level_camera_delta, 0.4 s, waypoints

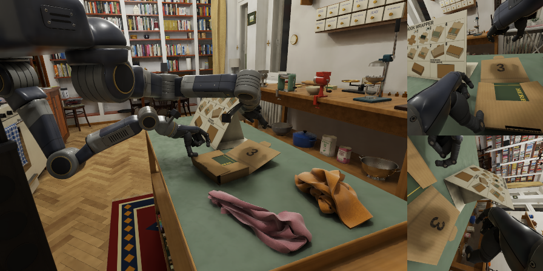R 190 225 791, 60 74 30, -38 -6 92, 39, tips 15 10 119, 15 84 121, 6 43 74, -10 40 66, -22 40 59. L -14 323 787, 50 85 -16, -59 20 -78, 40, tips 15 -8 111, 15 -82 115, 7 -44 74, -10 -40 66, -21 -39 59. Base. Camera 368, -1 32 95, 100 4 0

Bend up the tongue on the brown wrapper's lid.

R529514508492515528497t500504499i500497499m500500500r500500500l500500500 L498509499501500501507t496507501i500501500m500500500r500500501l500500500 B500500500
